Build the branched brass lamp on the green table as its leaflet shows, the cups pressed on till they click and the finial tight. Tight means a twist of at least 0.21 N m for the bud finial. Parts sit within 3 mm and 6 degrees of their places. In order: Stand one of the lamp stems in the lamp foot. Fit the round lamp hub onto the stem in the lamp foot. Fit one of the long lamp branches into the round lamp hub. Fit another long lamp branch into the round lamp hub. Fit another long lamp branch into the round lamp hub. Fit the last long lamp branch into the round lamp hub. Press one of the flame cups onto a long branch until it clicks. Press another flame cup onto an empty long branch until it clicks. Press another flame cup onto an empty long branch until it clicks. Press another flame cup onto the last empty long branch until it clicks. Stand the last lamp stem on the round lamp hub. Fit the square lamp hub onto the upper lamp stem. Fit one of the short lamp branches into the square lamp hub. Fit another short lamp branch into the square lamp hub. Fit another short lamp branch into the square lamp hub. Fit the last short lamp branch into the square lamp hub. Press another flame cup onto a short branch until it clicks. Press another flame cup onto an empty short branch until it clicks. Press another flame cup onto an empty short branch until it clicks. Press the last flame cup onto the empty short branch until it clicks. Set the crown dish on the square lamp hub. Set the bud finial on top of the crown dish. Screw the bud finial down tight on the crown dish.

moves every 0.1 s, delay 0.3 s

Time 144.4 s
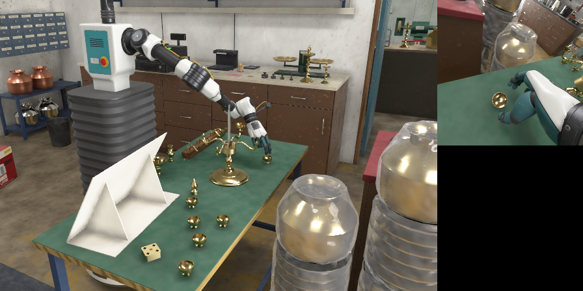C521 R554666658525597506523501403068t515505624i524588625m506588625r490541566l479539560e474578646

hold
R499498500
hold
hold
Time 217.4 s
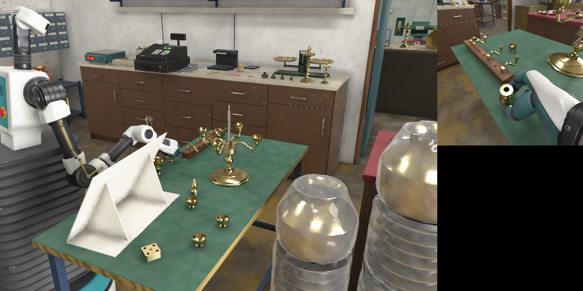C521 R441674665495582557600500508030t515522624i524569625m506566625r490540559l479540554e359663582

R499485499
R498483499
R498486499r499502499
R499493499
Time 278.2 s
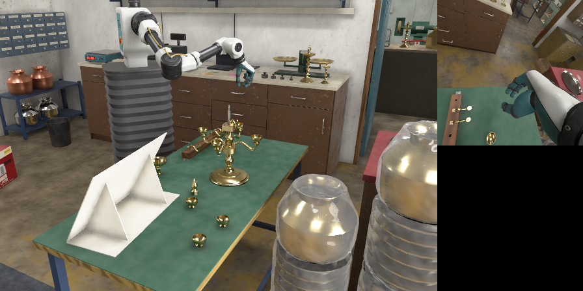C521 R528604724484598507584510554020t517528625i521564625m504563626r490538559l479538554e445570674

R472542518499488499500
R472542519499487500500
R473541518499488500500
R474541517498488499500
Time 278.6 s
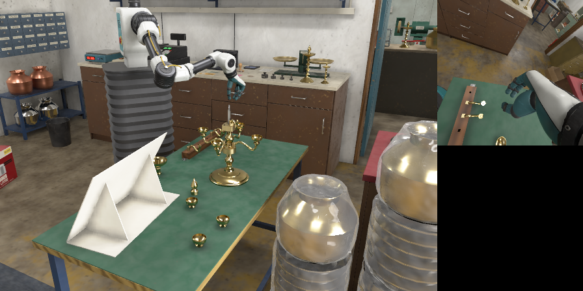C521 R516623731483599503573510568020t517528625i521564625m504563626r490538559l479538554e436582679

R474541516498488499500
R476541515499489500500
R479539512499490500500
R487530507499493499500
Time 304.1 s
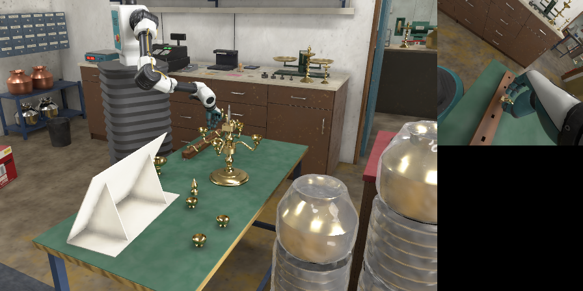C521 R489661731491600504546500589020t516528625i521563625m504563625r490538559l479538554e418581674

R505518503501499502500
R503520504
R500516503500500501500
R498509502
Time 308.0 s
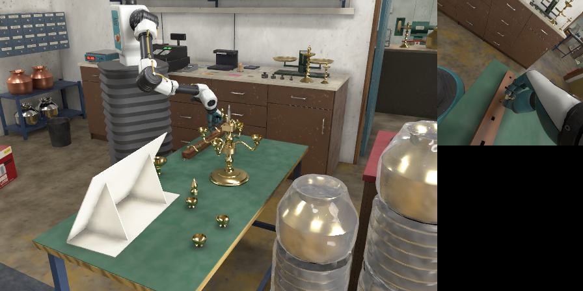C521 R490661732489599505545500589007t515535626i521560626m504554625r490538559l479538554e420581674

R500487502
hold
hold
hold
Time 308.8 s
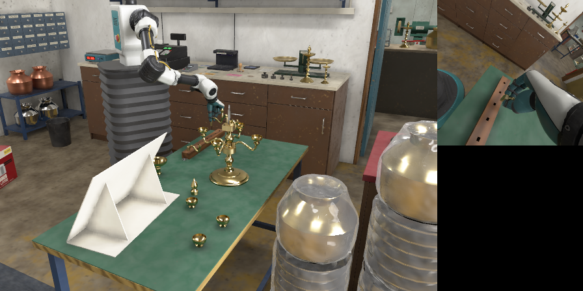C521 R490650732489599505545500589007t515535626i521560626m504553625r490538559l479538554e424571667

B479489503
B475487504
B471485505
B467483506
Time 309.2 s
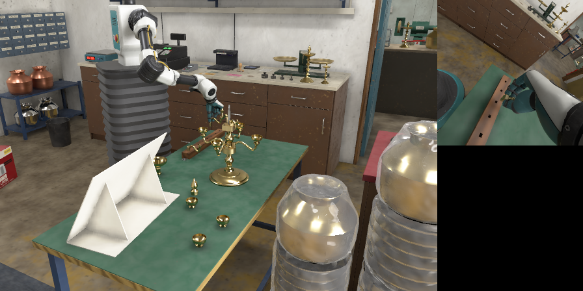C521 R488651729489599505545501589007t515535626i521560626m504553625r490538559l479538554e422571664

B463481506
B460480506
B458479507
B457478507
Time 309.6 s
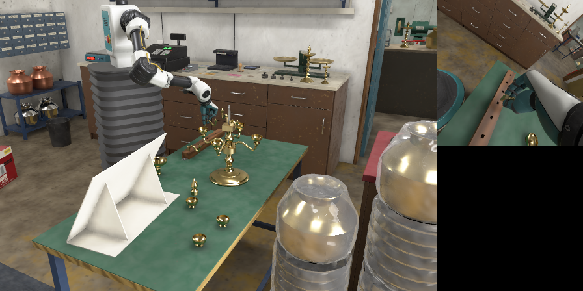C521 R479651717489599505543501590007t515535626i521560626m504553625r490538559l479538554e414571649

B456478507
B456477508
B456477508
B457478507
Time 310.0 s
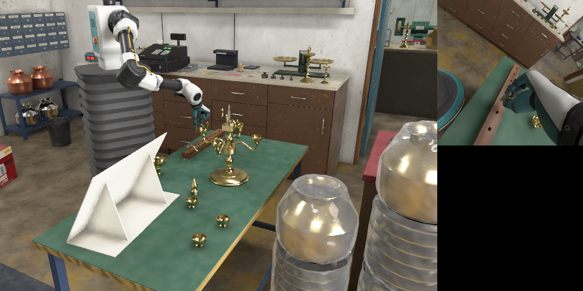C521 R470651704489599505542500591007t515535626i521560626m504553625r490538559l479538554e407571637

B460480507
B462481506
B465482506
B468484505
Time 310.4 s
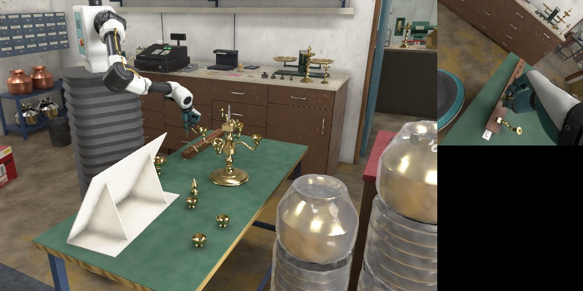C521 R457651687489599505539500592007t515535626i521560626m504553625r490538559l479538554e395571616

B473486505
B477488504
B482491503
B487493502
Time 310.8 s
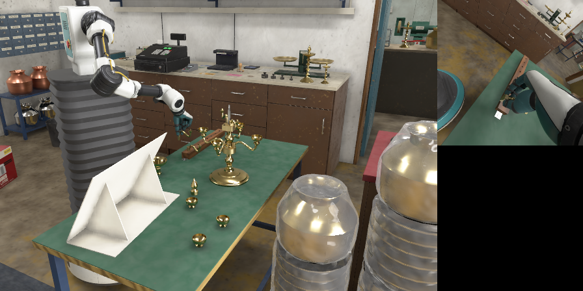C521 R450650676489599504538500593007t515535626i521560626m504553625r490538559l479538554e390572606

B493496501
hold
hold
R500499502
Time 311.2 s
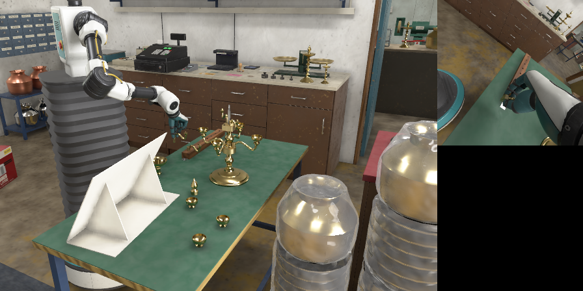C521 R446650669489599504537500593007t515535626i521560626m504553625r490538559l479538554e386572599

hold
hold
R501501491496500502500
R503504481491500503500
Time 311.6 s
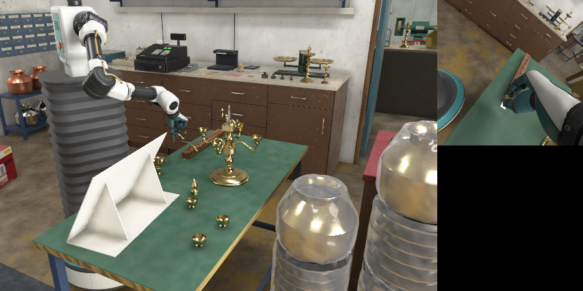C521 R446651669489599504537500593007t515535626i521560626m504553625r490538559l479538554e386572598

R505506471486501505500
R505507462482502507500
R506505457481504508500
R506504455480506509500
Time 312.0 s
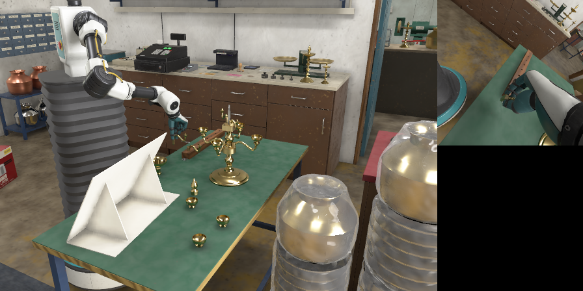C521 R446652663485599496537509593007t515535626i521560626m504553625r490538559l479538554e388570598

R506503454481508509500
R504502455482511510500
R504501455482514510500
R504500456482516509500
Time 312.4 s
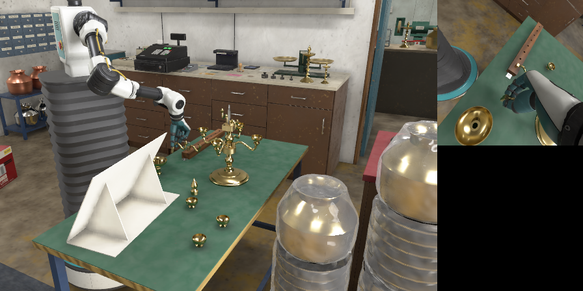C521 R448655645474593474539535585007t515535626i521560626m504553625r490538559l479538554e391568598

R505497457482516507500
R508493459481516505500
R515486466480517500500
R523481474480517495500
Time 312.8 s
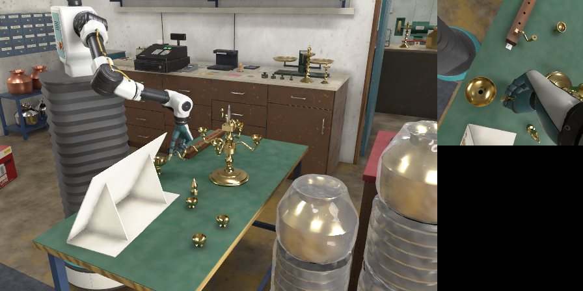C521 R449655622452577458548564561007t515535626i521560626m504554625r490538559l479538554e394570600

R527478484482519491500
R528478492485521487500
R527478499488523485500t502506498m500501500
R526479502491523485500t504507497m499504501
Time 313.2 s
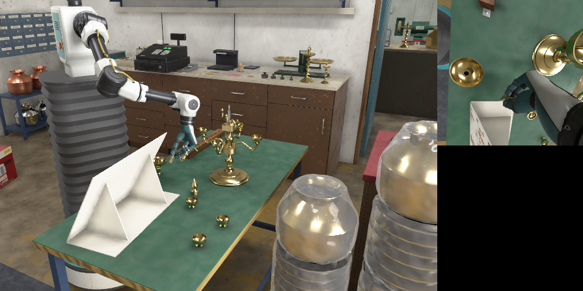C521 R454650609442566452558575532007t515535626i521560626m504554625r490538559l479538554e397572603

R526478504493523484500t505507497i499496499m499505501
R525477505494523483500t506509497m499504501
R524476505495524483500t506510497m500501501
R524476505496524482500t504511497m500498500
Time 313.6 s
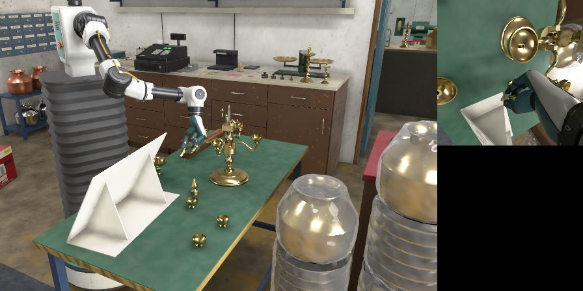C521 R466642607440569460577564495006t515537625i522561627m504555625r490538559l479538554e401573606

R524475505497523482500
R524474505497523482500
R524473504498523481500
R523474504499523481500
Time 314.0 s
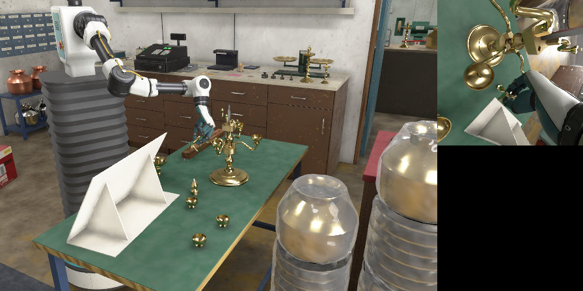C521 R477633609447581475583542463006t519539624i521563627m503558627r490538559l479538554e405572608

R522473504501522481500
R521472505502522481500
R520471505503522480500
R519472507504522481500
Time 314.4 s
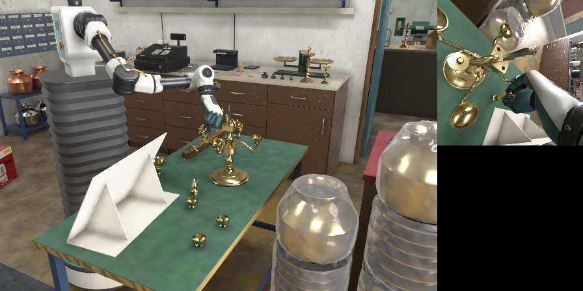C521 R489623611465593488573519435006t520540624i521564627m503557626r490538559l479538554e408572610

R517476509507521483500
R513483511508518486500
R509490509507513490500
R507496507505508494500
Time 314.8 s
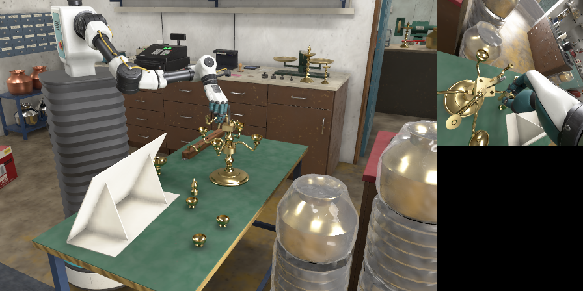C521 R499612613491600500551504414006t520540624i521564627m503556626r490538559l479538554e412570612

R504498504
hold
hold
hold
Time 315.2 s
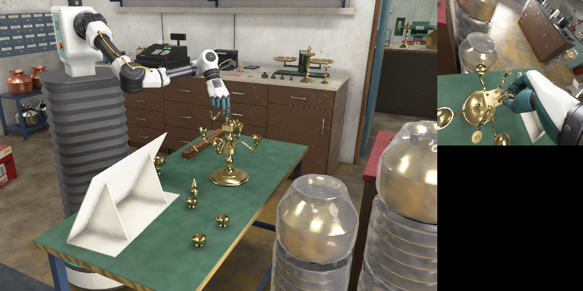C521 R505608617508599510533506406006t520540624i521564627m503556626r490538559l479538554e414571614

hold
hold
R498498501
hold
R499497501500501500500
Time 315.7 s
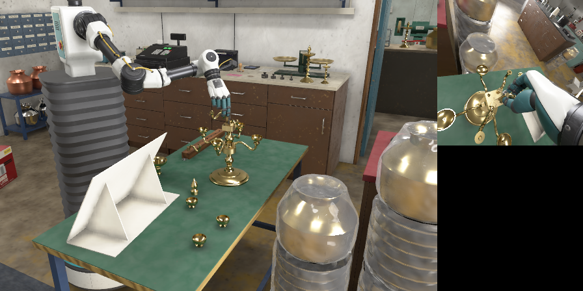C521 R505608618508599510533507406005t519540624i521564627m503556626r490538559l479538554e414571615

hold
R499498501
R498499501499500500500
R498499501496500500500
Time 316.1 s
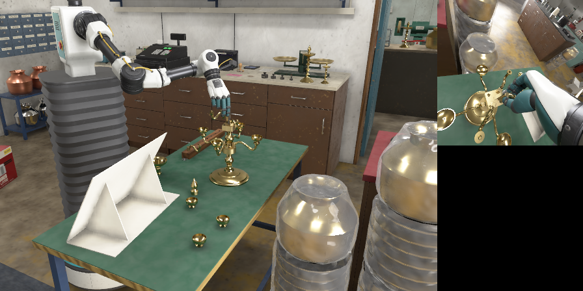C521 R505608618508599510532507406005t520540624i521564627m503556626r490538559l479538554e414571615

R498499502495500501500
R497499503494500501500
R497499503494500501500
R497499503494500501500
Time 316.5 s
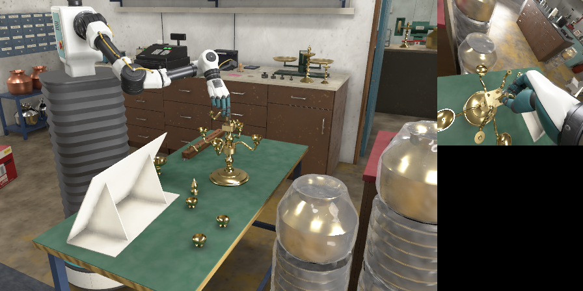C521 R505608618508599507532504405005t520540624i521564627m503556626r490538559l479538554e415574617

R498499502494500501500
R498500502495500501500
R498500502495500501500
R497499502494500501500
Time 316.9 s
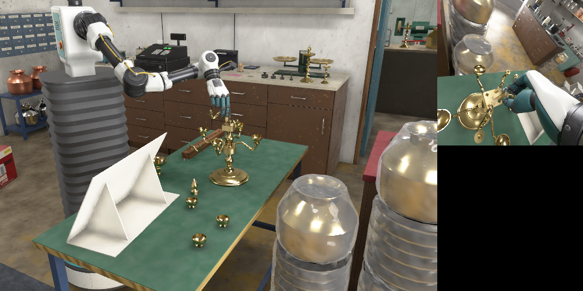C521 R504608618506600498532496405005t520540624i521564627m503556626r490538559l479538554e415578623

R497499503494500501500
R498499503495500501500
R498499503496500501500
hold
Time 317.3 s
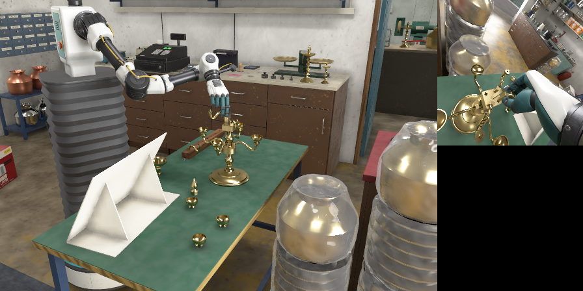C521 R503609618505600492532490406005t520540624i521564627m503556626r490538559l479538554e415580626

hold
hold
R498500499499500500500
R498503498
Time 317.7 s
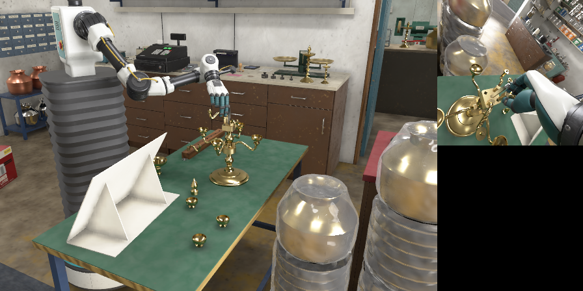C521 R503609619503599486533486407005t520540624i521564627m503556626r490538559l479538554e416582630

R499505499
R499504500
R499503501
R499503501
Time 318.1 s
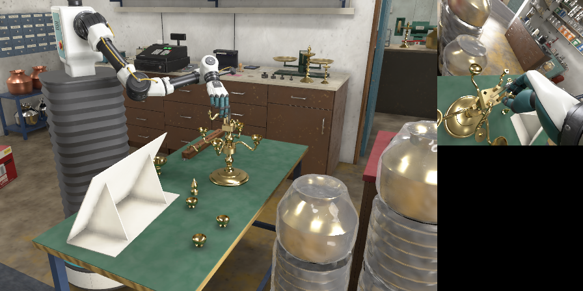C521 R503611618503599485533485407005t520540624i521564627m503556626r490538559l479538554e415583630

hold
hold
hold
R498501500500498501500
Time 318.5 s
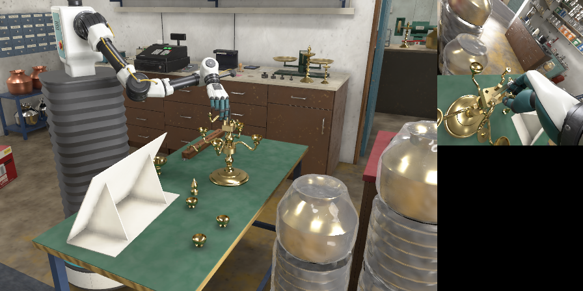C521 R503613618503599485533485407005t520540624i521564627m503556626r490538559l479538554e415583631

R498505500
R499508500
R499507501499499500500
R499504501
hold
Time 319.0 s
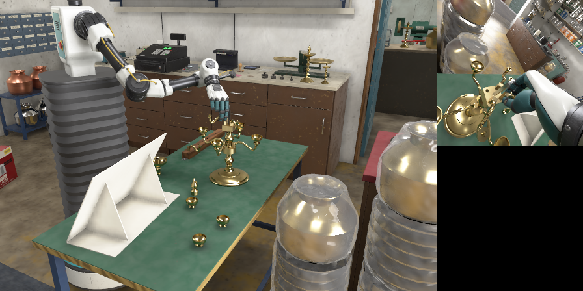C521 R503614618503599485534485407005t520540624i521564627m503556626r490538559l479538554e414584630

hold
Rt497493500i500504500m500505500
Rt497494499
Ri500504500
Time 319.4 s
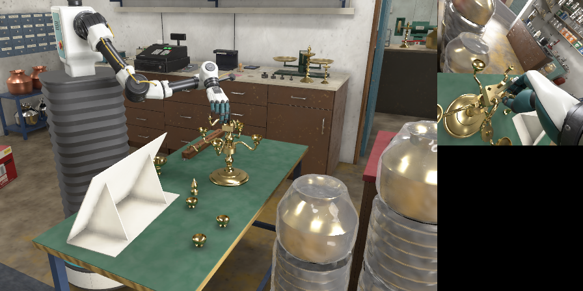C521 R503616618503599485535484408005t520540624i521564627m503556626r490538559l479538554e414585631

Rt498492500i500503500m500503500
Rt499493501i500499500
Rt499495501i500498499m501502499
Ri500497499
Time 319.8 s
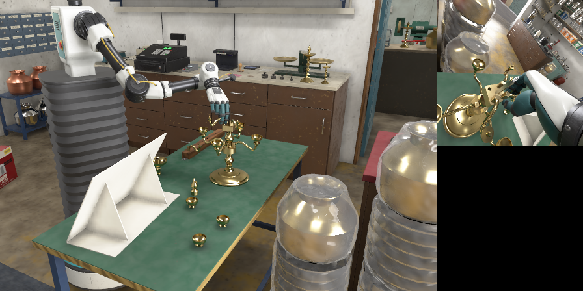C521 R503617618503599485535485408015t517534623i521568627m503561626r490538559l479538554e414585631

hold
Ri500497499
hold
hold
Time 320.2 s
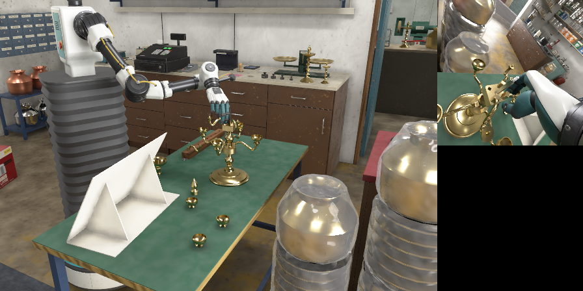C521 R503617618503599485535485408021t516528624i521566626m504563625r490538559l479538554e414585631

R500489498i500498499
R501480496500500501500i500498499
R498477498501497505500
R493480502501493510500i500501500
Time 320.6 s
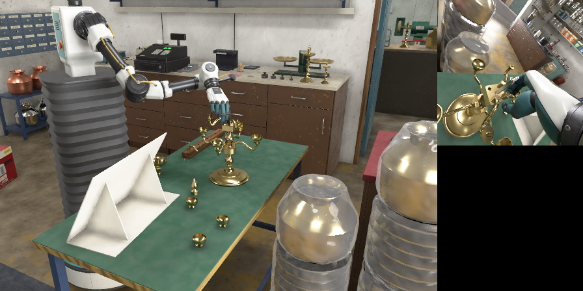C521 R503617618503599485535485408021t516528624i521564626m504563625r490538559l479538554e414585631

R488480508501488515500
R485480515501483518500
R490485523502478516500
R498491529504475512500
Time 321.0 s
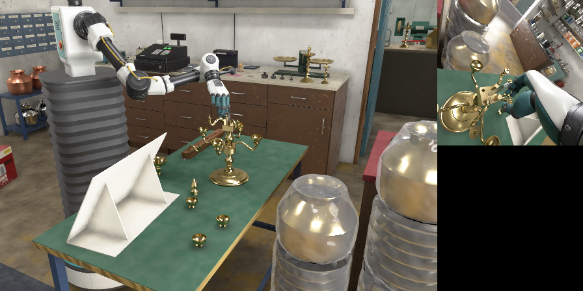C521 R500607618491599486546491411020t516528624i521563625m504563625r490538559l479538554e416580627

R506497534506474507500
R511501537508474502500
R513504539509474498500
R512507539510475497500
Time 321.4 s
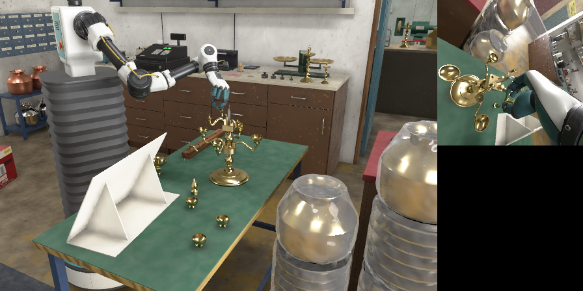C521 R498603628478596485571505429020t516528624i521563625m504563625r490538559l479538554e417579628

R504515534509475499500
R495523529507473502500
R487528523505473504500
R483531520504473505500
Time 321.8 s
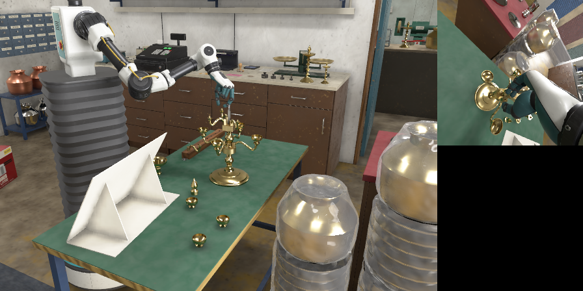C521 R504606644484598490592511462020t516528624i521564625m504563625r490538559l479538554e417582631

R479532519504473504500
R477532519505474504500
R476532518505475504500
R475532518506475503500
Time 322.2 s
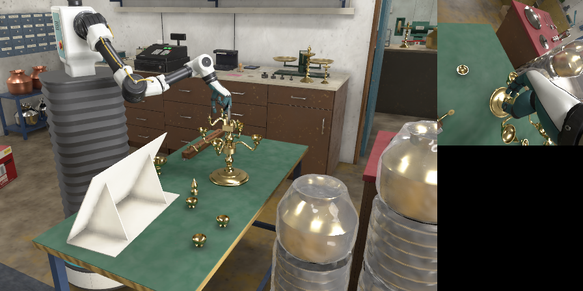C521 R499619654482598490598518502020t516528624i521564625m504563625r490538559l479538554e412584627

R473531518507475502500
R472530518507476501500
R471530517507477501500
R469530517507477500500
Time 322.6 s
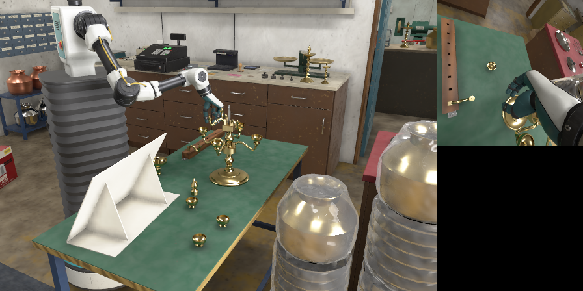C521 R487635663482598490587521544020t516528624i521564625m504563625r490538559l479538554e402587622

R468529517508478499500
R468528517509479498500
R468527516509480497500
R471524514509483496500
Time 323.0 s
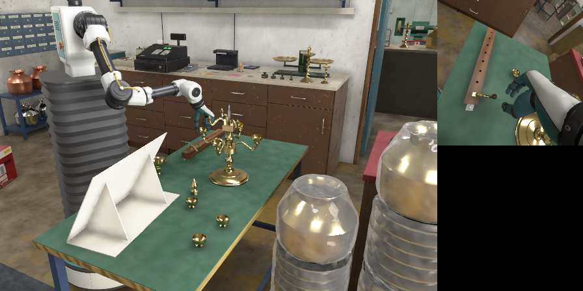C521 R476646669484599494570516570020t516528624i521564625m504563625r490538559l479538554e397589620

R479518510506488497500
R487513507504493498500
R494507504
hold
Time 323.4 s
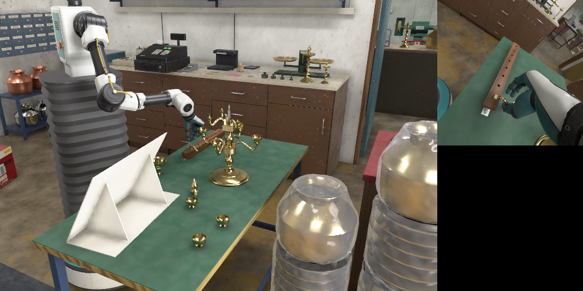C521 R464658676489599503549503587020t516528624i521564625m504563625r490538559l479538554e389592620

hold
hold
R501509503500499501500
R502519505501499501500
R500521505
